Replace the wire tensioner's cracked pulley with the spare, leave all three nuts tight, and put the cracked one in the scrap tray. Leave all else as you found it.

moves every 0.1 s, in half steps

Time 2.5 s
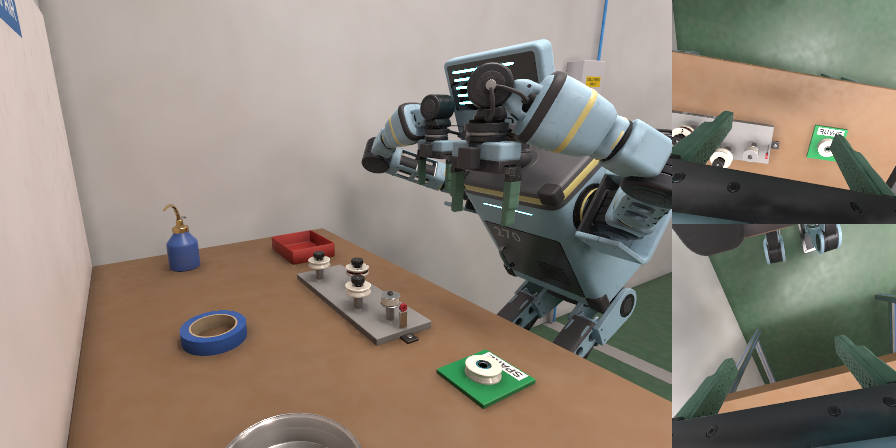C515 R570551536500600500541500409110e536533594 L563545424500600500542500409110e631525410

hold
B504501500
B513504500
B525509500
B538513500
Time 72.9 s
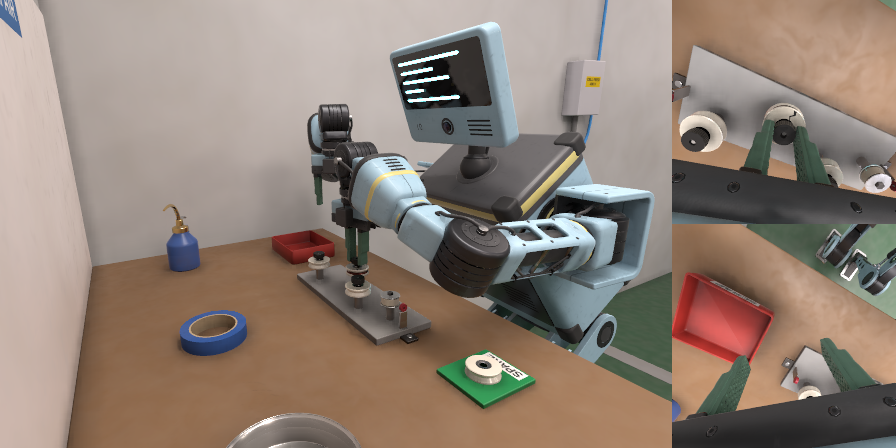C515 R499556508500600500594500465080e495537576 L510577455500600500564500423023e550554397

hold
L500500500500490500500
L500500500500460500500
L500500500500436500500
L500500500501426502500
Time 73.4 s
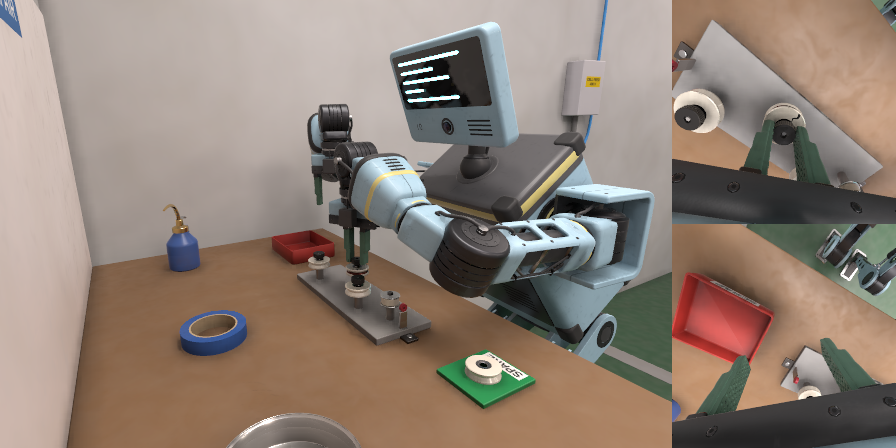C515 R499556508500600500594500465080e495537576 L510577455500600500586500450023e550554397

L500500500501424502500
L500500500500424500500
L500500500500434500500
L500500500500464500500
hold
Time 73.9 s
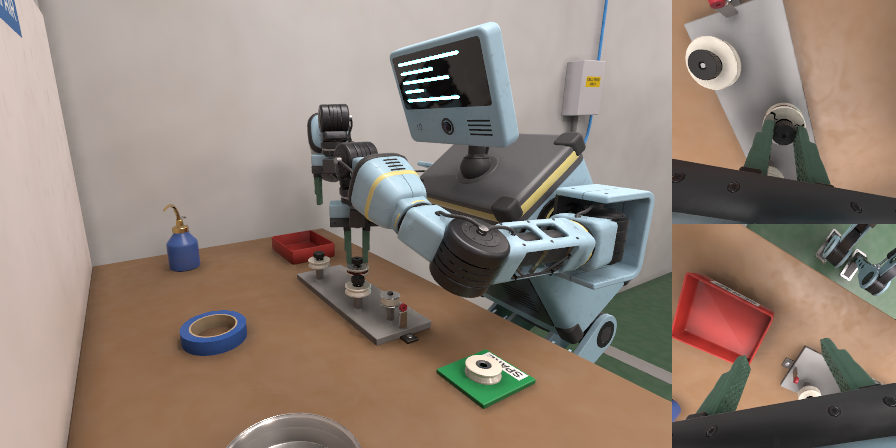C515 R499556508500600500594500465080e495537576 L510577455500600500600500500023e550554397

hold
hold
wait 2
L500498500e502488496
hold
L500500500
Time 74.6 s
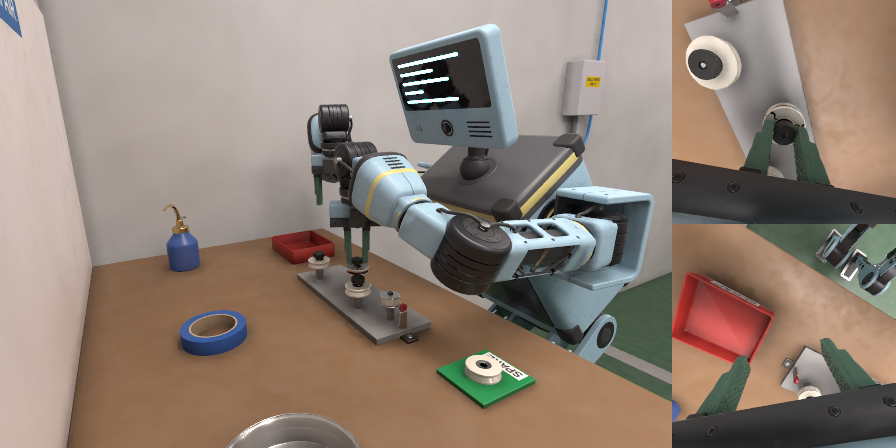C515 R499556508500600500594500465080e495537576 L510577455500600500600500500023e550552397

hold
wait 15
L500500500500500500514
hold
hold
hold
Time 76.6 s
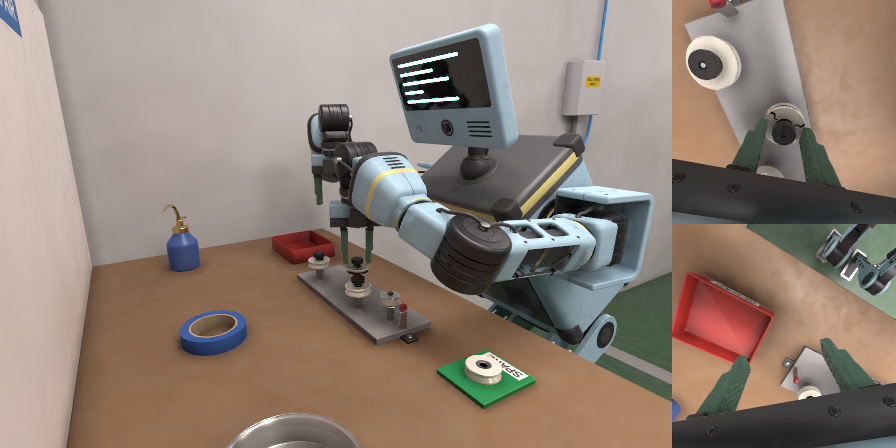C515 R499556508500600500594500465080e495537576 L510577455500600500600500500037e550552397

hold
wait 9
L500500500500512500500
L500500500500536500500
L500500500500554500500
L500500500500560500500
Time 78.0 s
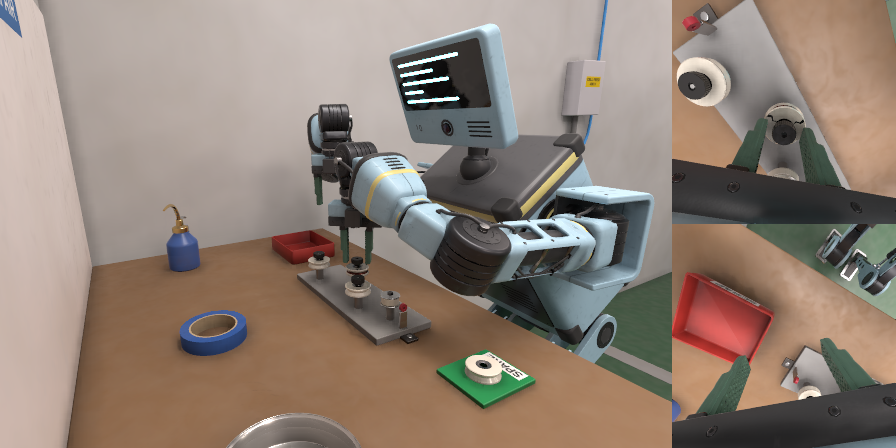C515 R499556508500600500594500465080e495537576 L510577455500600500596500471037e550553397

L500500500500560500500
L500500500500560500500
L500500500500562500500
L500500500500560500500
L500500500500560500500
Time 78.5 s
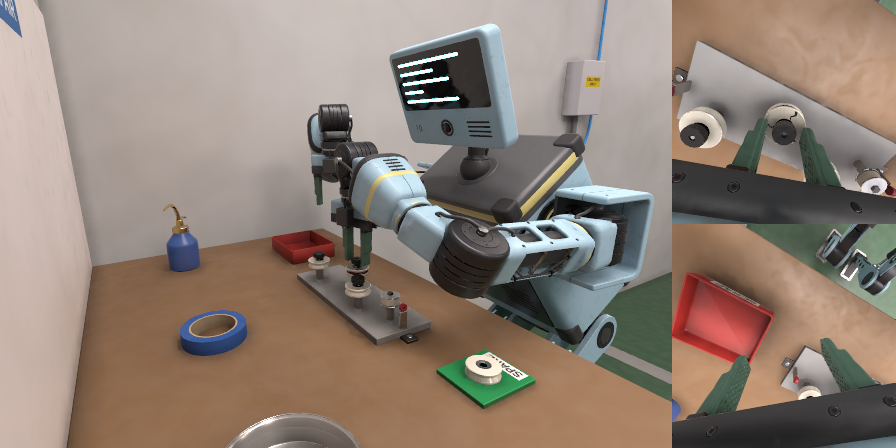C515 R499556508500600500594500465080e495537576 L510576455499600500564500423037e550554397

L500500500498560501500
L500500500498560501500
L500500500499562498500
L500500500499562498500
L500500500500560500500
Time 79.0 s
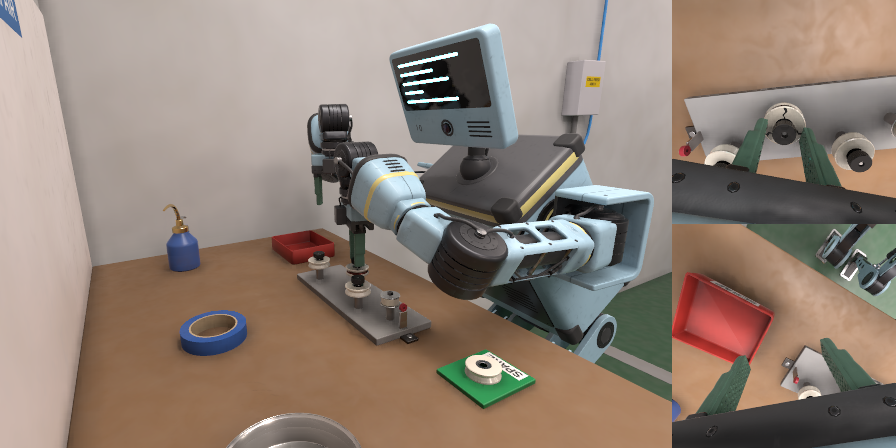C515 R499556508500600500594500465080e495537576 L510577455500600499516499401037e550555398

L500500500500560500500
L500500500500560500500
L500500500500560500500
L500500500500560500500
L500500500500560500500
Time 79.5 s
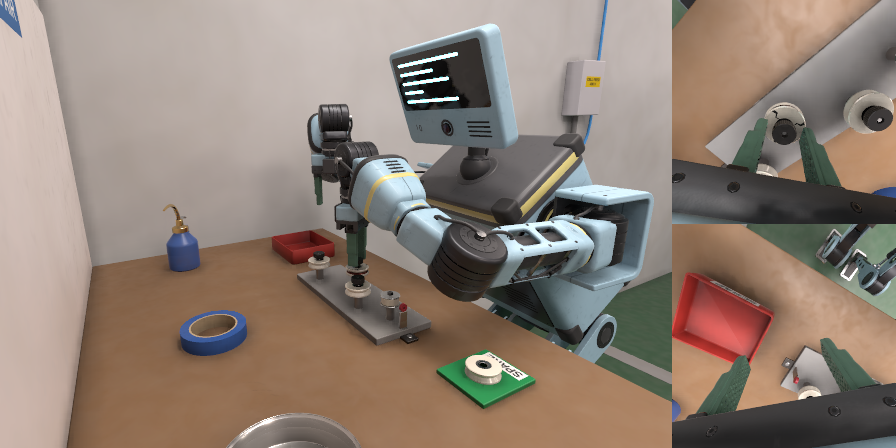C515 R499556508500600500594500465080e495537576 L510576455499600500454500411037e550556398

L500500500500560500500
L499500498500560500500
L499500498500560500500
L500500500500560500500
L501500502498560501500
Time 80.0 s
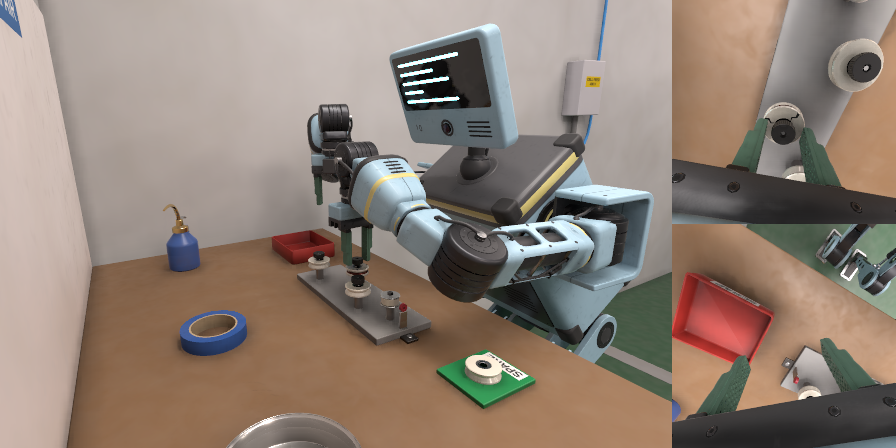C515 R499556508500600500594500465080e495537576 L510576455499600501413500451037e550556398

L501502502498560501500
L500500500499562498500
L500500500499562498500
L500500500500548500500
L500500500500524500500
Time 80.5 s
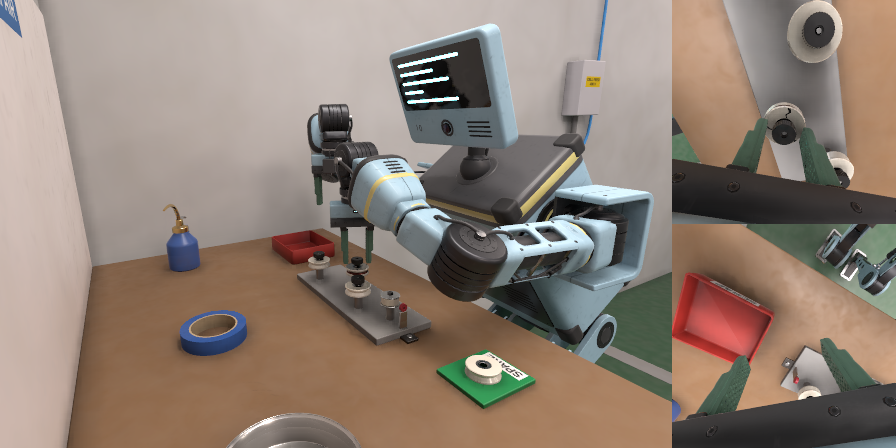C515 R499556508500600500594500465080e495537576 L510577455500600500400500500037e550556398

hold
hold
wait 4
L502500499500500500496
hold
L499500498500500500496
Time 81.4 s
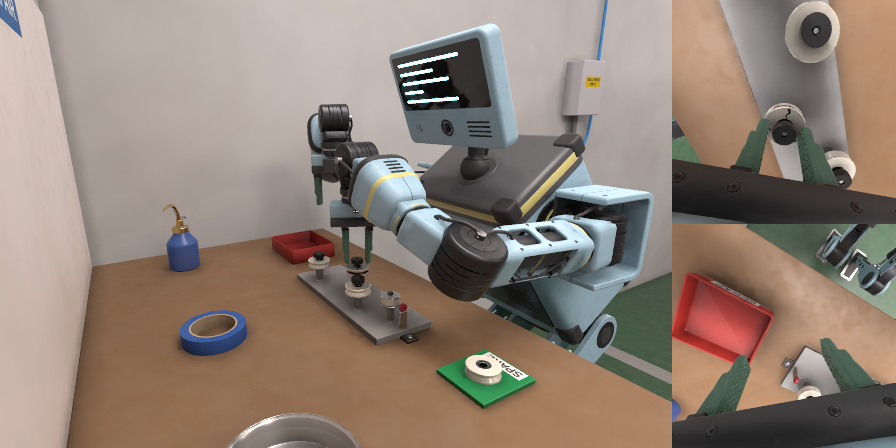C515 R499556508500600500594500465080e495537576 L510577455500600500400500500033e550556398

L499500498500500500496
L500500500
L500500500500500500496
hold
L500500500500500500496
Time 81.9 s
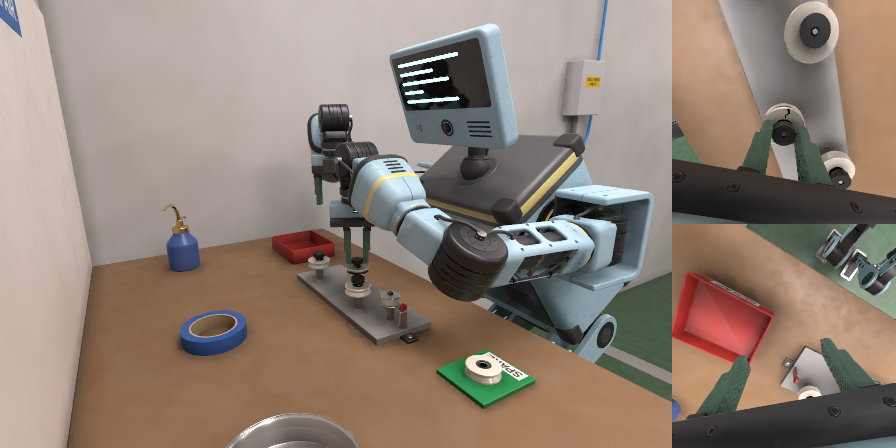C515 R499556508500600500594500465080e495537576 L510577455500600500400500500025e550556398

hold
L500500500500500500496
hold
L500500500500500500496
L500500500500500500505
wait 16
L500500500500484500500
L500500500500454500500
L500500500500430500500
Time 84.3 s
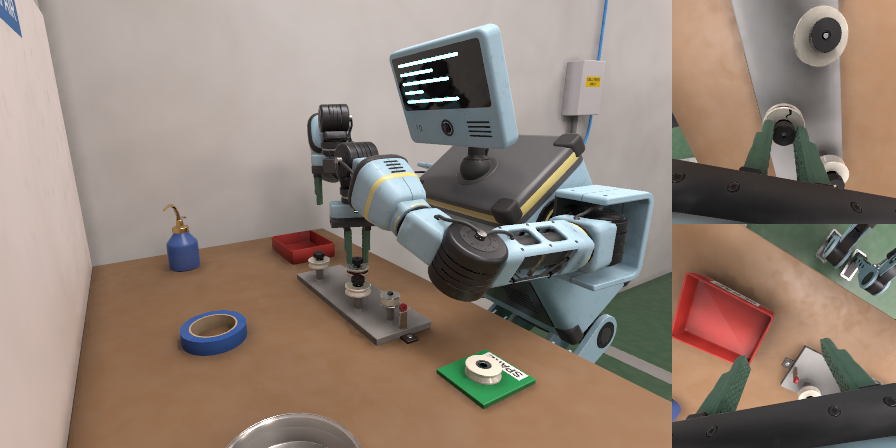C515 R499556508500600500594500465080e495537576 L510577455500600500400500491023e550556398

L501500502501422502500
L501500502501422502500
L501500502500422500500
L500500500500422500500
L500500500500422500500
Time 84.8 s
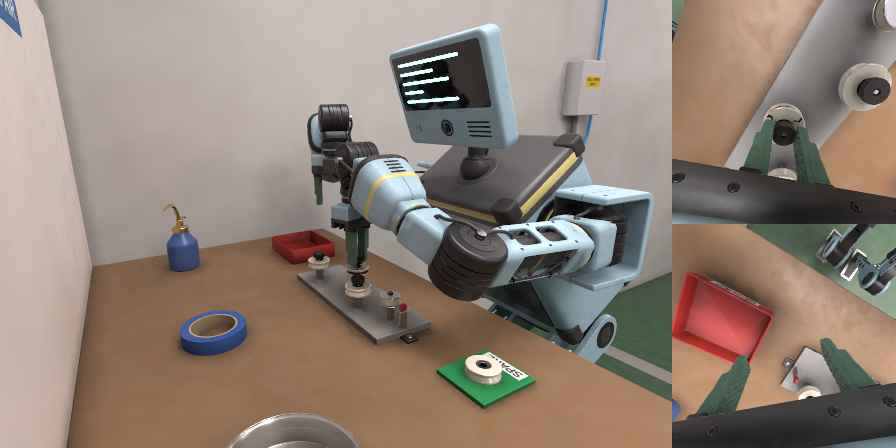C515 R499556508500600500594500465080e495537576 L510576455499600500438499421023e550555398

L500500500500422500500
L500500500501422502500
L500500500501422502500
L498500501500422500500
L498500501500422500500
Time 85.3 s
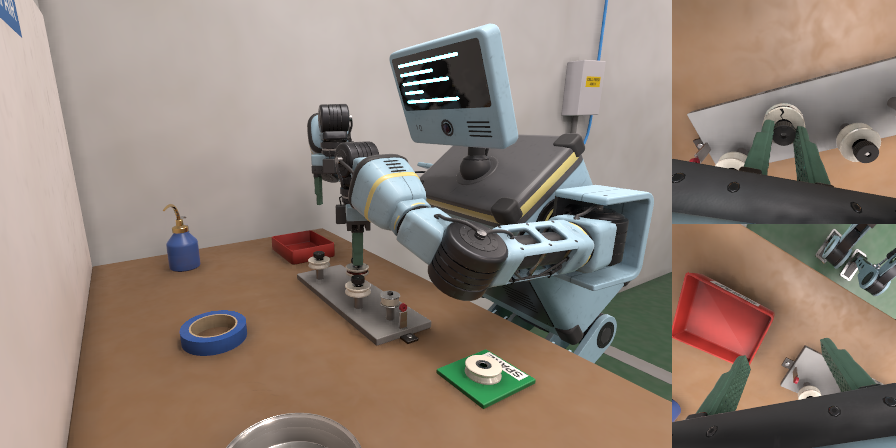C515 R499556508500600500594500465080e495537576 L510576455499600499500499400023e550555398

L500500500501422502500
L500500500501422502500
L500500500500422500500
L500500500500422500500
L500500500501422502500
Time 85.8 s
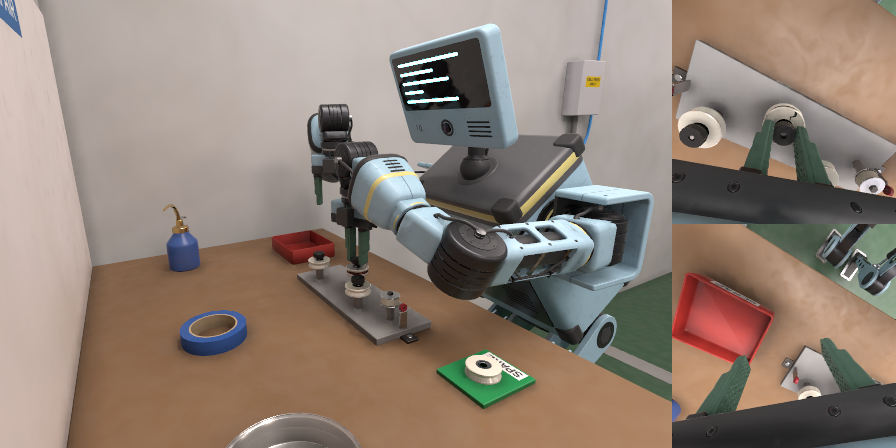C515 R499556508500600500594500465080e495537576 L510576455500600499574500432023e550555398

L500500500501422502500
L500500500500422500500
L500500500500422500500
L500500500501436502500
L500500500500468500500
